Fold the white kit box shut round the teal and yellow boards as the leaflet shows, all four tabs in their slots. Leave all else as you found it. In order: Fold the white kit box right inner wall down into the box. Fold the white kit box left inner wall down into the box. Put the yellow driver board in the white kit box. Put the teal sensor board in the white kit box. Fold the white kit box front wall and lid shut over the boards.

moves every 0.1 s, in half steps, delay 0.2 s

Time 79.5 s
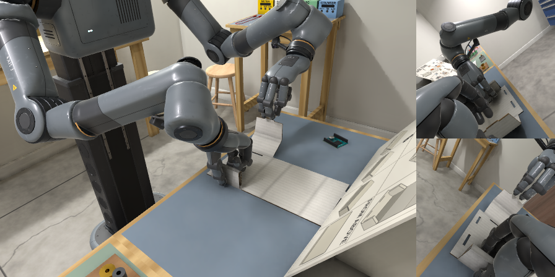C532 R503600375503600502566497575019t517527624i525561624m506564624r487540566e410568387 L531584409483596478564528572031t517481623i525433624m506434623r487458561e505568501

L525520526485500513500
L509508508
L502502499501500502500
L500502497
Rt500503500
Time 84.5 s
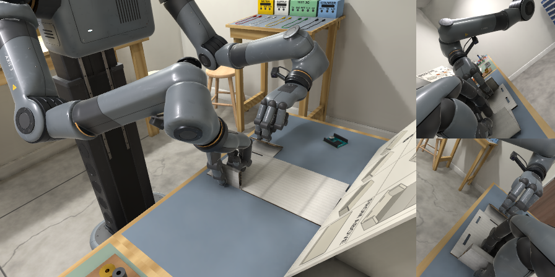C532 R503600375503600502566497575019t517527624i525562624m506564624r487540563e411568387 L527598404474592470561540569001t519454617i525435624m506439621r487460561e500572499

Rr500500501 L492498488518500484500t499515504i500496501m500495502
L492496488518500484500t499513502i501492501m500492501
Rt500502500 L495494491515500487500t500511501i501491500m500491501
Rr500500501 L498498494510500494500t500517500i501486500m500485500
L500500497t500515500i501488500m500488500
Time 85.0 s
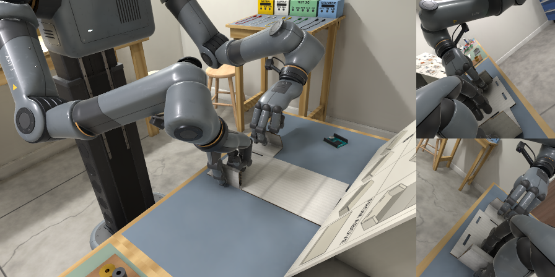C532 R503600375503600502566497575019t517527624i525561624m506564624r487540564e411568387 L526597403488598485565519573036t517479624i526427625m506427624r487460567e502570498

Rt500502499 L502500499500500500500t500508500
Rr500500501
Ri500504501
hold
L503502500t500496500i500504500m500505500
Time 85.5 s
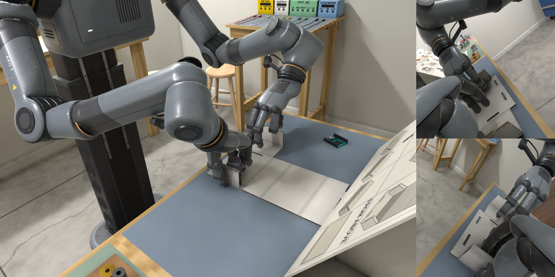C532 R503600375503600502566497575019t517527624i525561624m506563624r487540565e411568387 L526597403490599488565516574065t517494624i527413625m506413625r487460567e503570497

L507502505502500499500
Ri500503501 L509504508503500497500t500491500i499508500m500509500
L508504506503500497500t500489500i499510500m500505500
L508502506503500497500t500490500i499512500m500508500
L508502506503500497500t500490500i499511500m500511500
L508502506504500499500t500490500i499512500m500512500
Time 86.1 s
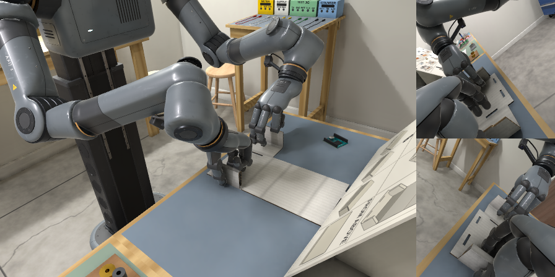C532 R503600375503600502566497575019t517527624i525561623m506563624r487540566e410568387 L527598404491599489566514574049t517486624i526421625m506421625r487460567e503569498

L508502506504500499500t500490500i499506500m500512500
L508502506503500497500t500496500i499507500m500505500
L507502508t500496500i499507500m500505500
L505494506502500499500t500495500m500505500
Rr500500499 L503480500t500494500i499507500m500505500
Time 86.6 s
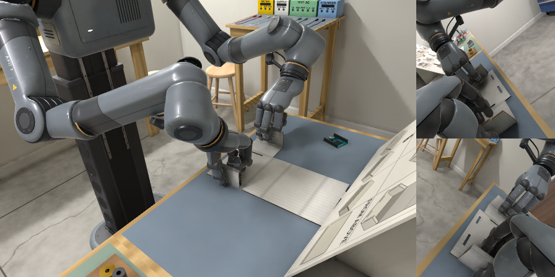C532 R503600375503600502566497575019t517527624i525561623m506563624r487540566e410568387 L529598407493599492566510575021t517472624i525435625m506436625r487460567e504569499

L496468490505500496500t500494500i499507500m500506500
L486462481515500490500t500494499i499507499m500506499
L478464472522500483500t500494500m500506500
R499512498 L473470463525500480500t500494499m500505500
L478482469518500484500t500495500
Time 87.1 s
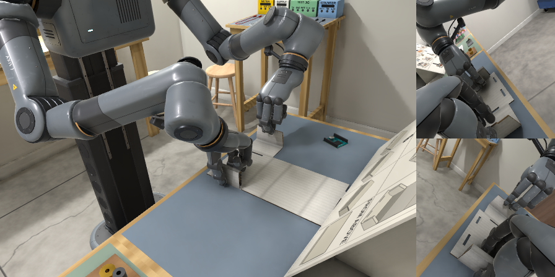C532 R503600375503600502566497575019t517527624i525561623m506563624r487540565e410568387 L529592406498600497566504575005t517466624i524446625m506443625r487460567e506567497

L496498493500500500500t500497499i500501500m500501499
Rt500503500 L511508512485500513500t501489496i499506498m500505497r500500498
L517512520479500518500t503480492i499511496m500509495r500500497
L519512518476500518500t504473487i499515493m500512493
L517512517476500518500r500500497
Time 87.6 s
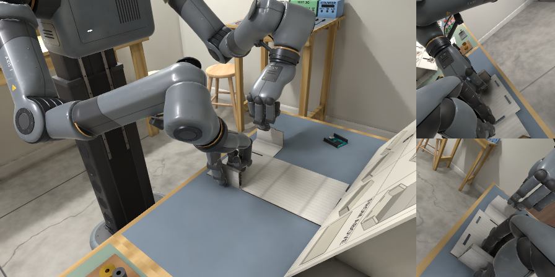C532 R503600375503600502566497575019t517527624i525562624m506564624r487540565e410568387 L525588402503600504566495575000t517460623i524448625m506449624r487460567e508565493

L515510514483500514500t504478489i499513494m500508495
Rt500502499 L508506506491500508500t502491496i500501499m500499499r500500501
L503504500t501508500i501491500m500489501r500500503
L502502499t501515502i501487500m500486502r500500504
Rr500500501 Lt500515502m500488502
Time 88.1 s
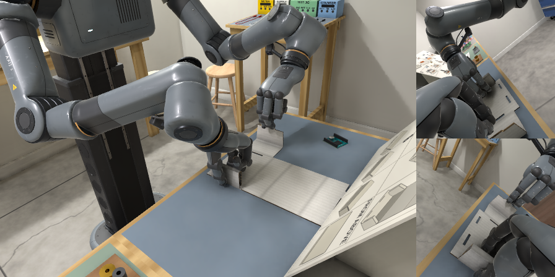C532 R503600375503600502566497575019t516527624i525562624m506564624r487540565e410568387 L528590406490599487565516574000t516456622i524448625m506451623r487460563e505568499

Lm500492501
Rt500503500r500501500 Lt500505500
Rr500500499 Lt500503500
hold
Rr500500499 Lt500501500
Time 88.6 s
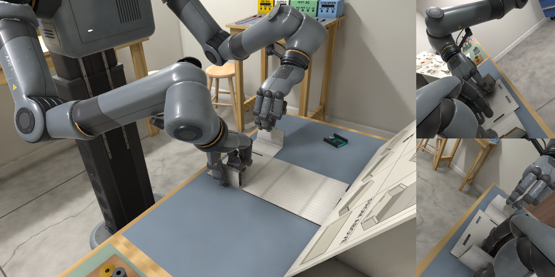C532 R503600375503600502566497575019t516527624i525562624m506564624r487540565e410568387 L528590406490599487565516574019t517471623i525435625m506435624r487460567e505568499

Lt500499500
Rt500502499 Lt500499500
Rr500500501
L504500502t500503500i500497500m500497500
L511498509503500500500t500504500
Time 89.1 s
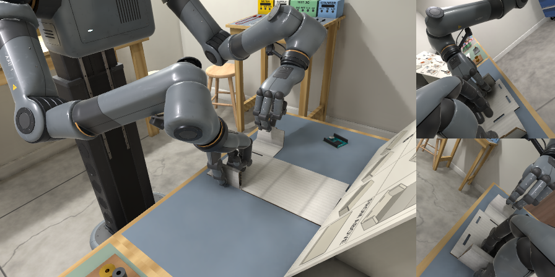C532 R503600375503600502566497575019t516527624i525562624m506564624r487541564e410568387 L528590406490599487565516574021t517472623i525435625m506435624r487460567e505568499

Rt501503500 L512506511504500499500t500503500m500498500
Rt501504500r500500499 L510520505t500501500
L504534502502500499500t500499500m500501500
Rt500503499 L503540500503500497500i500501500e489508499
L503534500
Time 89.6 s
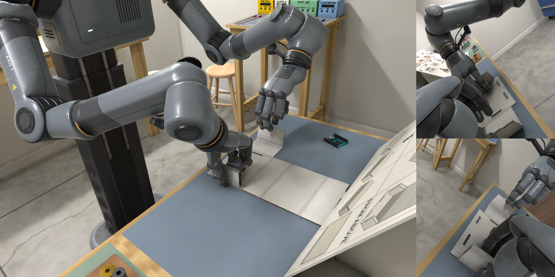C532 R503600375503600502566497575019t517527624i525562624m506564624r487541565e410568387 L530592408491599489565514574026t517475623i525432625m506432624r487460567e506568500

Rt500502499 L502518499
hold
L502502499
Rt500503500 Lt500496500i500505500m500504500
Rt500504500
Ri500502501 Lt500496500i499505500m500504500
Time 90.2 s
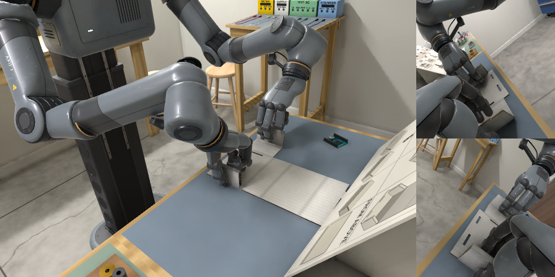C532 R503600375503600502566497575019t517527623i525562624m506564624r487541564e410568387 L530598408492599490566513574025t517474623i525433625m506433624r487460567e504569500

Rt501503499r500500499 Lt500496500i499506500m500504500
Ri500503501 Lt500496500m500504500
Rt500502499 Lt500496500i499506500m500504500
Rr500500501 Lt500496500i499506500m500505500
Rt500502500 Lt500496500i499506499m500505500
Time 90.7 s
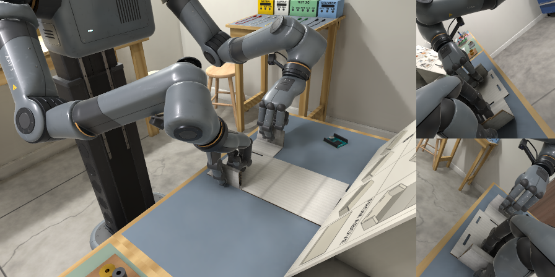C532 R503600375503600502566497575019t517527624i525562624m506564624r487541563e410568387 L530598408492599490566513574012t517468623i525441625m506439624r487460567e504569500

Rt500503500 Lt500496500m500505500
Lt500496500m500505500
L499494498502500499500t500496499i500502499m500501499
L496480495505500496500t501486495i499508497m500505497r500500498
Rt500502499 L491468489509500492500t503476490i499513495m500509494r500500497
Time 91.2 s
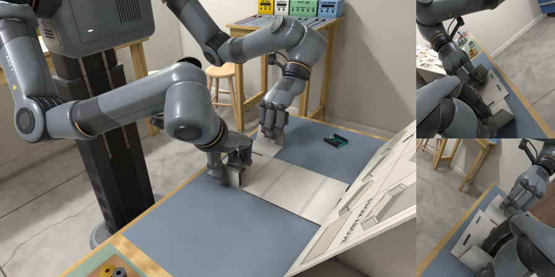C532 R503600375503600502566497575019t516527624i525562624m506564624r487541564e410568387 L530598408492599490566513574001t517464624i524447625m506446625r487460567e504569500

L485460476516500488500t504474488i499515494m500511494
Rr500500501 L478460466522500483500i499516493m500512494r500500497
L470468460524500479500i499516493r500500497
L477480470517500486500
Rt501504500i500503501 L495496491500500500500r500500497
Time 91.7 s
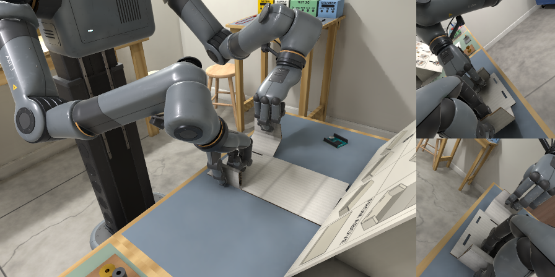C532 R503599375503600502566497575019t516527624i525561624m506563624r487541564e410568387 L527590404501600502566498575000t517461623i524447625m506447624r487460564e507566494

Rr500500499 L512506511485500513500
Rr500500498 L517510520479500518500
L518510521476500518500i499517492m500512493r500499497
Rt500502499 L519512518476500518500
L516510515483500514500t502486495i499510497m500507497r500500499
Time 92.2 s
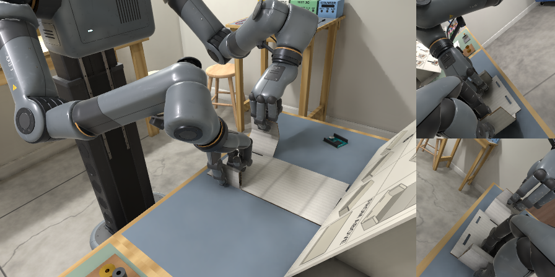C532 R503600375503600502566497575019t517528624i525562624m506564624r487541564e410568387 L526589403500600500566500575000t517461623i524447625m506447624r487460560e507566494

Rr500500501 Lt500499500i500501500m500501500r500501502
L504502502498500501500t500501500i500499500m500499500
Lt500501500i500498500m500498500
Rt501503500 Lt500501499i500498499m500498499
Lt500502500i500497500m500497500
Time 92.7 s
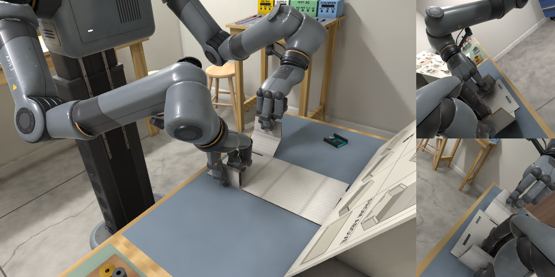C532 R503600375503600502566497575019t516527623i525562624m506564624r487541564e410568387 L528590405490599487565516574000t516463623i524446625m506446625r487460559e505568498

Ri500502501r500500499 Lt500508500i501489500m500492500r500500502
Lt500508500i501489499m500491500r500500505
Ri500503501 Lt500506500i501493499r500500505
Lm500497500r500500504
Rt500502500r500500501 Lr500500503
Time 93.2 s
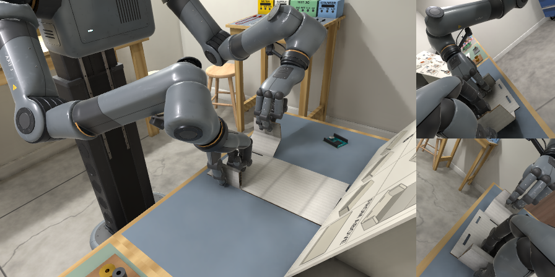C532 R503599375503600502566497575019t517527624i525562624m506564624r487541564e410568387 L528590406490599487565516574015t516469623i525437625m506438624r487460562e505568498

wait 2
Rr500500501
hold
Rr500500501
hold
Rt500501499 L500510497500500503500
L498528494
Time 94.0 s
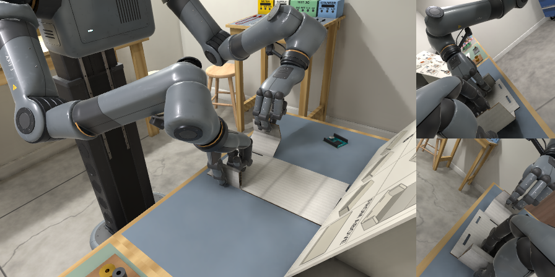C532 R503599375503600502566497575019t517527624i525562624m506564624r487541565e410568387 L528590406490599487565516574020t516471623i525435624m506435624r487460567e505568498

L496540493498500501500
L495538491
Rt500503500 L495528491498500501500
Rt501504500i500502501 L498516494
Rr500500499 Lt501498500
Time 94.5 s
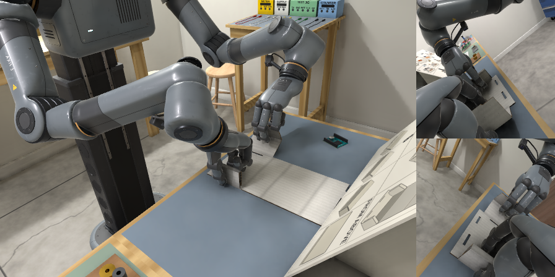C532 R503600375503600502566497575019t516527623i525562624m506564624r487541565e410568387 L527597404489598487565517574021t516472623i525435624m506435624r487460567e503569498

Ri500503501m500501500
Rt500503499 Lt501499500i500504500m500504500
Rt500502499
Lt500499500m500505500
Li500504500m500505500
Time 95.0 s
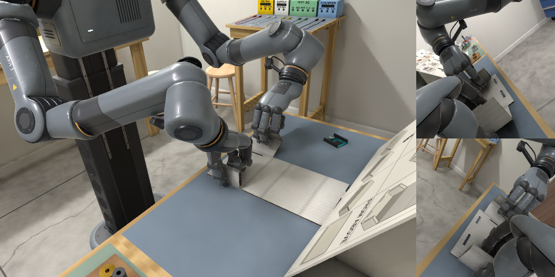C532 R503600375503600502566497575019t517527624i525562624m506564624r487541564e411568387 L527598404489598486565518574022t517475624i525436624m506437624r487460567e503570498

Li500504500m500505500
Rt501504500i500502501 Lm500505500
Rr500500499 Li500504500m500505500
Li500504500m500505500
Li500504500m500504500
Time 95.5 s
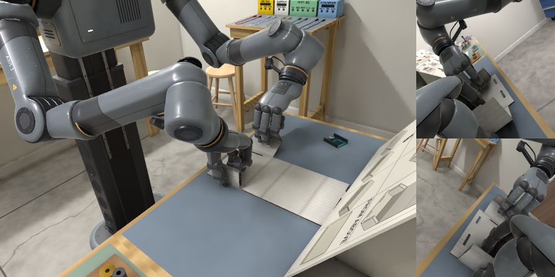C532 R503600375503600502566497575019t517527624i525562624m506564624r487541564e411568387 L527598404489598486565518574016t516476624i525442624m506444624r487460567e503570498

Rt500503499
Ri500503501 Lt501487497i500503499m500503498r500500499
Rt500502500 Lt502476493i499508496m500507495r500500497
Rt500502500r500500501 Lt504467488i499512494m500511493
Li499509496m500508495r500500497
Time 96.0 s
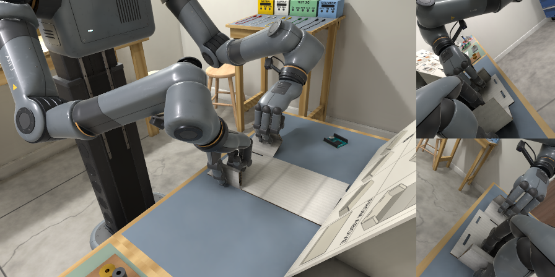C532 R503600375503600502566497575019t517528624i525562624m506564624r487541563e411568387 L527598404489598486565518574010t516475624i524446624m506450623r487460566e503570498

Lm500507496r500500497
Rm500501501r500500501 Li500503500m500508496
Lr500500497
Rt500502499r500500501 Lr500499498
Lt503472489m500508495r500499498
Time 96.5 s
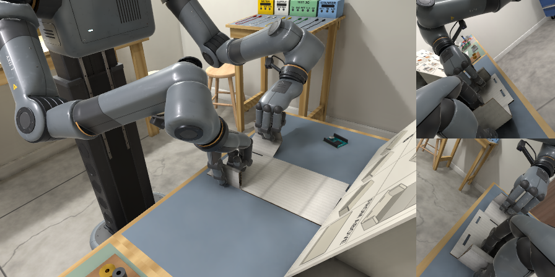C532 R503600375502600502566497575019t516527624i525561624m506564624r487541565e411568387 L528598404490598486565517574000t517470623i524453622m506454621r487459561e503570499

Lr500499498
Lr500500498
Lt503473490
Rt501503500 Li500502499
hold
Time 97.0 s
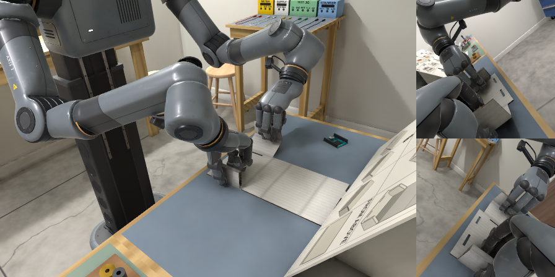C532 R503600375503600501566497575019t516526624i525561623m506564624r487541565e410568387 L528598404489598486565517574000t517469623i523453622m506454621r486457557e503570499

Rr500500499 Li500501499
Lt502476492m500507496
L496504495t501490497m500503498
L497502497t500501500i500500501m500499500
Rr500500501 L500502500497500505500t500501500i500499500
L504502502491500508500t500501500i500498500m500498500
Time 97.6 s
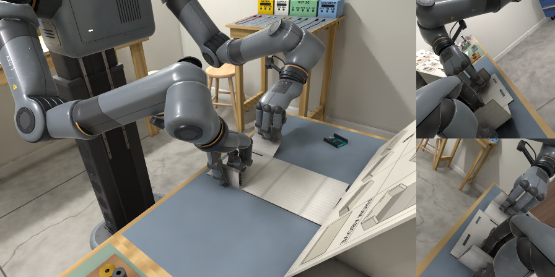C532 R503600375503600502566497575019t517527624i525561623m506564624r487541564e410568387 L527598405489598486565518574000t517470623i524453622m506454621r486457556e503570499

L504504502488500511500t500501500i500497500m500497500
R500512500 L504506502486500512500t500503500i501494501m500494501
L503508500485500513500t501506500i501486502m500485502r500503504
L503508500485500513500t501506500i501486502m500485502r500502508
R500512500 L503506500489500509500t500503500i501489502m500488502
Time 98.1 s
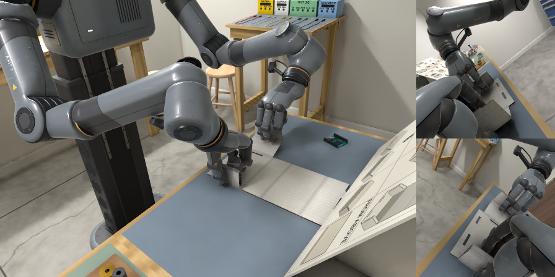C532 R503599375503600502566497575019t517527624i525561624m506564624r487541565e410568387 L527598405481595477564530571009t516474623i524449622m506449622r486457556e502571500

Lt500499500i501494501r500500506
Lt500496500r500500506
Lt500495500r500500507
Rt500502499 Lt500496500r500499506
Lt500496500
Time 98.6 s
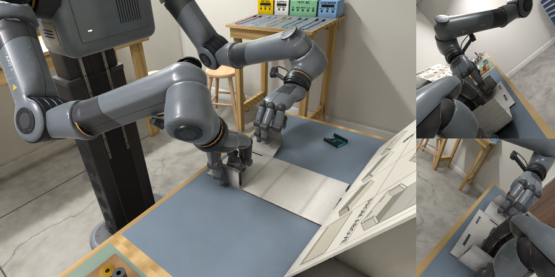C532 R503600375503600502566497575019t517527624i525561624m506564624r487541565e410568387 L527599405476593471562538569026t517476623i525435624m506435624r487460567e500571500

L500502497t500496500r500500503
R499512498 L499502496t500496500r500500499
Rt500503500 Lt500496500
Rt500504500i500503501m500501501 Lr500500497
Rr500500499 Lt500495499r500501497
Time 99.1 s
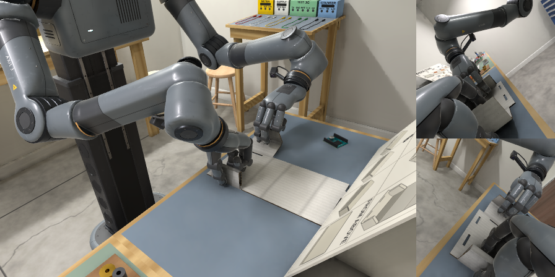C532 R503600375503600502566497575019t517526624i525561623m506564624r487541565e411568387 L527599405476593471562537569024t517475624i525434624m506435624r487459572e500571500

Lr500501497
Lt500495499
Rt501503499 Lt500495499
Ri500504501 Lr500500499
hold
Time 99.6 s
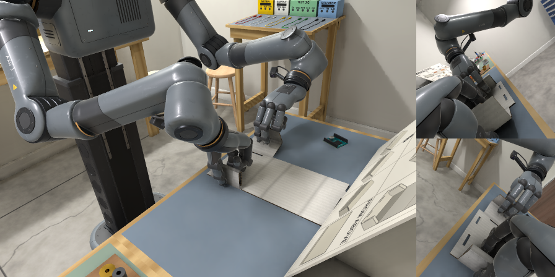C532 R503600375503600502566497575019t516527624i525561623m506564624r487541565e411568387 L527599405476593471562537569023t517473624i525434624m506435624r487460568e500571500

Rt500502499 L505500490
Rr500500501 L512500484
Rt500503500 L515502481t500495499
Rt500504500i500503501 L517502483t500497499
Rt501505499i500502501m500499500r500500499 L512500489
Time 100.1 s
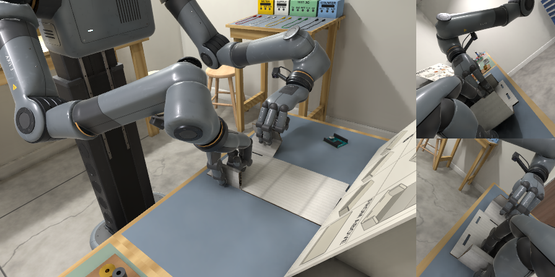C532 R503600375503600502566497575020t517527623i525561623m506564624r487541565e410568387 L529599403476593471562538569020t517471623i525434624m506434624r487460567e501571499

Rm500500501r500500498 L506500495t500499499
Rt500503499i500503501
R500512500 L503500500t500501500
Rm500501500 Lt500502500
Rr500500501 L504502502t500501500
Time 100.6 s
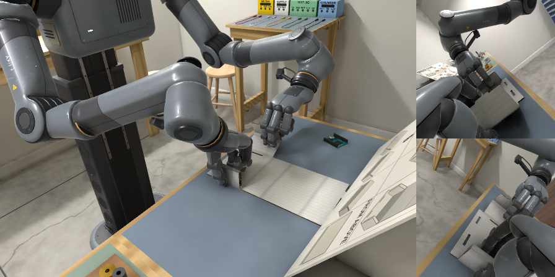C532 R503600375503600502566497575019t517527624i525561624m506564624r487541564e410568387 L531599401476593471562538569019t517470623i525434624m506434624r487460567e503569496

L505504503t501495499i500503499m500503499r500500499
Rm500500501 Lt501487497i499507498m500506498r500500497
Rt501504500 Lt500503501i500499500m500500501r500500499
Rt501504499r500500499 Lt499506501i500501501m500503501r500500501
R499512498 Li500496502
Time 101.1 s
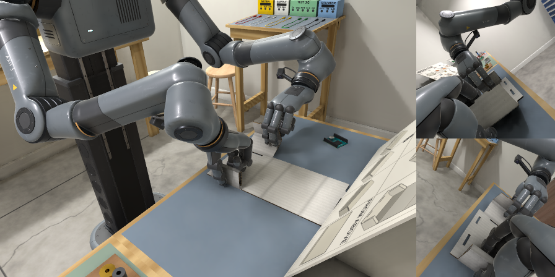C532 R503600375503600502566497575019t516527624i525561623m506564624r487541564e411568387 L531599402476593471562538569011t517466622i525438623m506438623r487460565e503569496

Lt500503501i500498501m500505500
Rt500503500 Lm500505500
Rt500504500 L502502499m500505500
Lm500505500
Lm500505500
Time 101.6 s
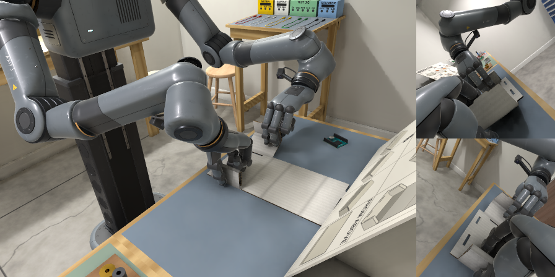C532 R503600375503600502566497575019t517527624i525561623m506564624r487541563e410568387 L531599402476593471562538569018t517473624i525434625m506442625r487460567e503569496

Rt500503499 Lt500492498i500505498m500503498r500500499
Rm500501500 Li500505499r500500498
Rr500500501 Lm500501498
Rt500502500 Lt501495499i500502500m500501499r500499498
Lt501495499i500502499m500503499r500499498
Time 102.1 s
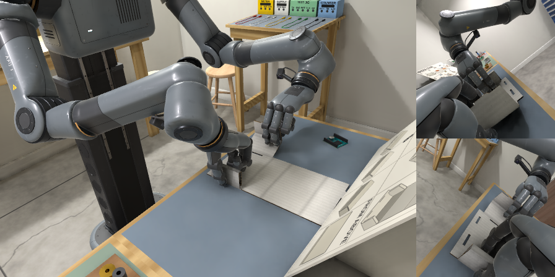C532 R503600375503600502566497575019t516527624i525561623m506564624r487541563e410568387 L531599402476593471562538569010t517468623i525438624m506446624r487460565e503569496

Rt501503500 Lt501494499i500502499
Lt501493498i500503499m500505498r500500498
Lt501492498
Rt500502499r500500501 L499502498t501491498i500503500m500506498
Lt501490497m500507497r500500499
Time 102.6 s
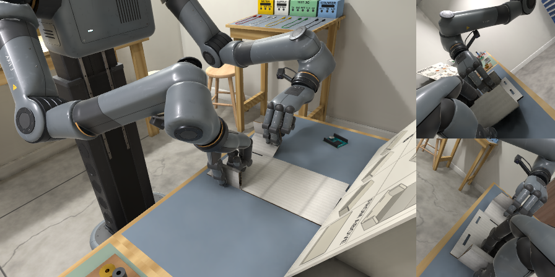C532 R503600375503600502566497575019t517527624i525561623m506564624r487541564e411568387 L531599402476593471562538569007t517466623i525442623m506445624r487459563e503569496

Rm500501501 L502502499501500502500t501489497i500503500m500508497r500500499
Lt501487496i500503499m500509496
Rt501504500m500500501 Lt501486496i500503499r500499499
Rt501505499i500502501r500500499 Lt502485495m500511495r500499499
Rr500500498
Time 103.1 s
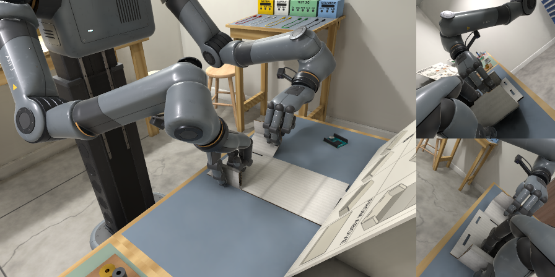C532 R503600375503600502566497575020t516527624i525561623m506564624r487541565e411568387 L531599402476593471562538569004t517466623i524445623m506446624r487459561e503569496

Rt500504499i500503501 Lt502483494i500502500m500513494r500500499
Rt500503499
Lt502481493i500503499m500514493r500500498
Rr500500501 Lt502480492i500503499m500515492
Lt503479492m500516492
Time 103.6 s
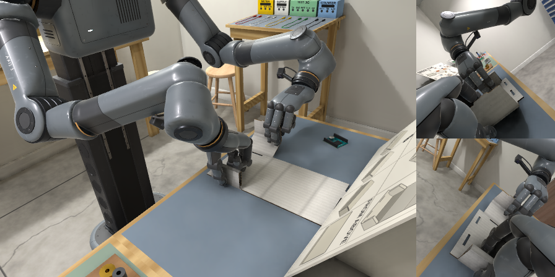C532 R503600375503600502566497575019t516527624i525561623m506564624r487541563e411568387 L531599402476592471562538569002t517465623i524447622m506446625r487458560e503569496

Lt503478491m500516491
Rt501504500
Rr500500499 Lt503476490i500503498m500518490r500499499
hold
hold
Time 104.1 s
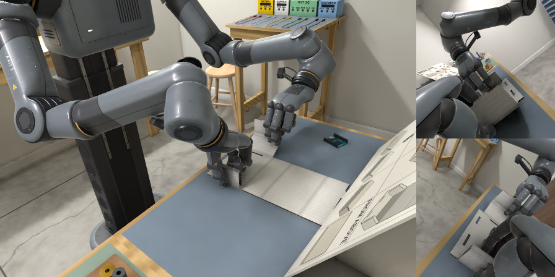C532 R503600375503600502566497575019t517527624i525561623m506564624r487541564e410568387 L531598402476592470562538569000t517464622i524448622m506446625r487458558e503569496

Rt500503499
L500506497506500498500
Rt500502499r500500501 L499506496515500490500
Rm500501501 L496508495522498483500t503476490i500503500m500519489r500500499
L496510493527498479500
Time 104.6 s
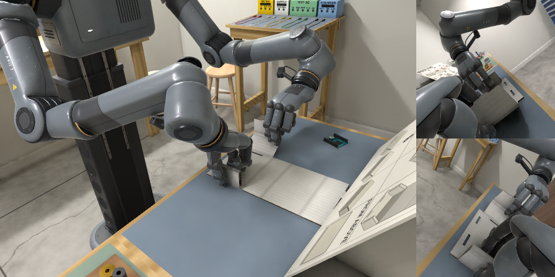C532 R503600375503600502566497575019t516527624i525561623m506564624r487541563e410568387 L531598402477593472562536570000t517464623i524449621m506446625r486457557e503569496

Rt500503500r500500501 L496512493528500478500m500517490
Rt501504499 L496512493528500478500
Rr500500499 L498514494527500479500t504473489i500501499e505492482
L498512494527500479500t503477491i500499500
L498512494525498480500
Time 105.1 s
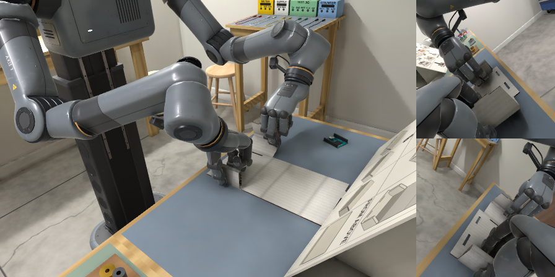C532 R503600375503600501566497575019t517527624i525561623m506564624r487540565e411568387 L531599401496600494566507575001t516465623i524450622m506447624r486457557e506567495

Rt500505500m500500501 L498508494516498488500t503475489i500501499m500511495
Ri500502501m500499500r500500499
Lt504473488i500502500m500511495
Rt501504499i500503501m500500501
Rt501503499m500501500
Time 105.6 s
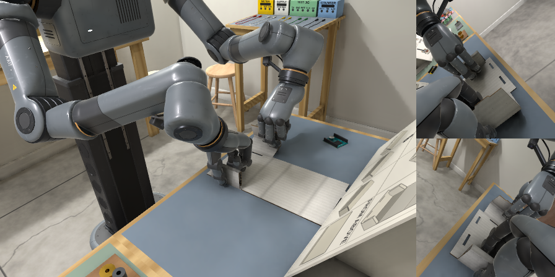C532 R503600375503600502566497575019t516527624i525561624m506564624r487541563e410568387 L531600401507600507566490575000t516465623i524449622m506450622r486457557e507565491

hold
Rr500500501
Rt500502500
Rr500500502 L500500497502500499500
L499490498504500499500t504474489i500502499
Rm500501501 L499482498501500502500t502487496i500501500m500505498
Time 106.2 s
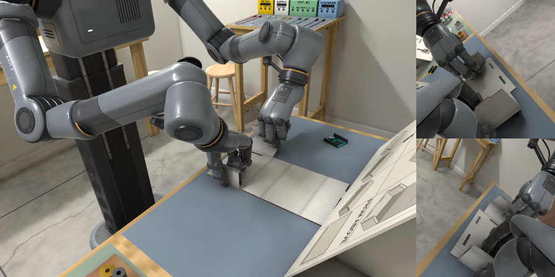C532 R503600375503600502566497575019t517527624i525561623m506564624r487540563e411568387 L531600401507600507566490575000t516465623i524449622m506451622r486457557e507565491

L502480499495500504500t500501500i500500499m500501499
Ri500503501r500500501 L504478502491500508500t500502500i500500499m500500499
L503474503489500509500t500501500i500501499m500501499
R500512500 L504460510485500513500i500500501m500501499
L505444517477500520500t500501500i500498501m500499500
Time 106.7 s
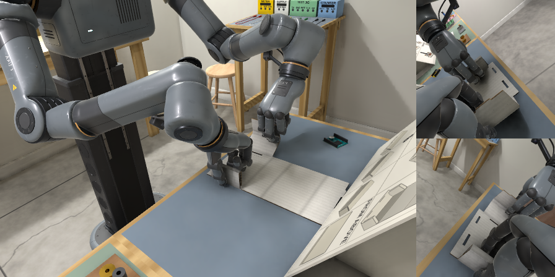C532 R503600375503600502566497575020t516527624i525562624m506564624r487540565e410568387 L530596401504600505566494575001t516466623i524448622m506449623r486457557e508564491

L507452526473500524500t500507500i501491501m500489500r500501502
L511478533473498524500t501514500i501486501m500483501r500502506
L513500536471500525500t501510500i501484501m500482501r500503507
L513510536471500525500i501489501m500489501r500502506
R499512498 L510510526479500518500r500500505
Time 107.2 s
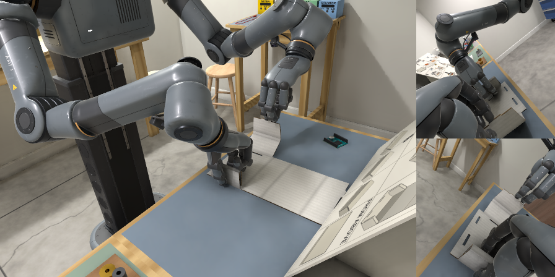C532 R503600375503600502566497575019t516527624i525561623m506564624r487540565e411568387 L531584406487598484565521573016t516472623i525440623m506440623r487458559e506567498

L505506512
hold
hold
L502506499498500501500
L504524502491500508500
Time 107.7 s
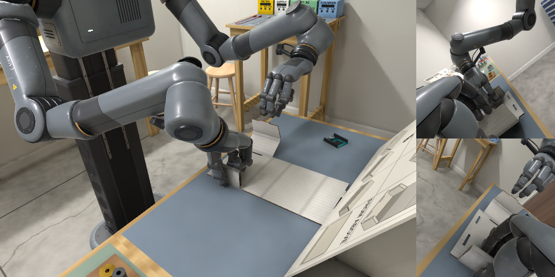C532 R503600375503600502566497575019t516527624i525561623m506564624r487540565e410568387 L532585411475592469561539569032t517478623i526430624m506429624r487460566e502570502

L504540502483500514500
L496540493482500516500
L490532482485500513500
L483522475489500509500
L479514470494500505500
